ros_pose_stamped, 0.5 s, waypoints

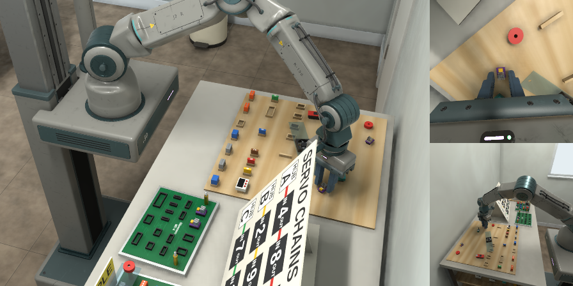R 659 -98 879, 0 0 -100, -86 51 0, 26. Base. Camera 652 -1046 1835, -21 71 -67, 96 28 0
pose: {position: {x: 0.6592, y: -0.0982, z: 0.8795}, orientation: {x: -0.497, y: 0.867, z: -0.001, w: 0.001}}
gripper: {position: 0.0258}
base: {forward: 0.0000, left: 0.0000, turn_left: 0.000}

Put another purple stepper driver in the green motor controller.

pose: {position: {x: 0.6593, y: -0.0981, z: 0.8793}, orientation: {x: -0.497, y: 0.868, z: -0.001, w: 0.001}}
gripper: {position: 0.0000}
base: {forward: -0.0001, left: 0.0000, turn_left: 0.000}
